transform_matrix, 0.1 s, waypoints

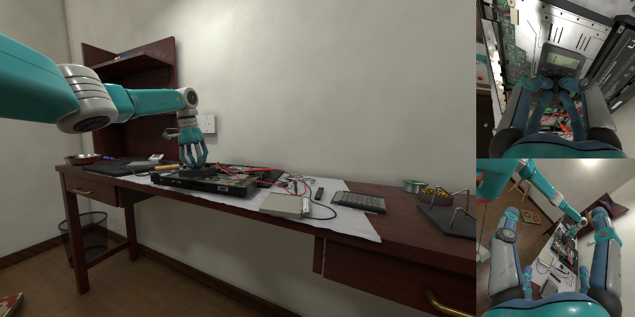R 440 -117 1051, -16 96 -21, 99 16 -2, 126, tips 0 -73 123, 72 0 123, 0 72 123, -72 0 123. L 643 462 777, 13 -8 -99, 44 90 -2, 17, tips 0 16 122, 14 0 121, 0 -15 121, -15 0 122. Camera 162 44 896, 87 46 -16, 47 -88 0
right matrix: -0.017 0.987 -0.160 0.440 0.210 0.160 0.964 -0.117 0.977 -0.017 -0.210 1.051; gripper: 0.126; thumb: 0.000 -0.073 0.123; index: 0.072 0.000 0.123; middle: 0.000 0.072 0.123; ring: -0.072 0.000 0.123
left matrix: -0.890 0.438 0.129 0.643 0.431 0.899 -0.080 0.462 -0.151 -0.015 -0.988 0.777; gripper: 0.017; thumb: 0.000 0.016 0.122; index: 0.014 0.000 0.121; middle: 0.000 -0.015 0.121; ring: -0.015 0.000 0.122

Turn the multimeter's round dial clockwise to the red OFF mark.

right matrix: -0.018 0.987 -0.160 0.440 0.210 0.160 0.964 -0.117 0.977 -0.016 -0.211 1.051
left matrix: -0.890 0.438 0.128 0.642 0.431 0.899 -0.080 0.462 -0.150 -0.016 -0.989 0.777; gripper: 0.021; thumb: 0.000 0.017 0.123; index: 0.018 0.000 0.123; middle: 0.000 -0.018 0.123; ring: -0.018 0.000 0.123
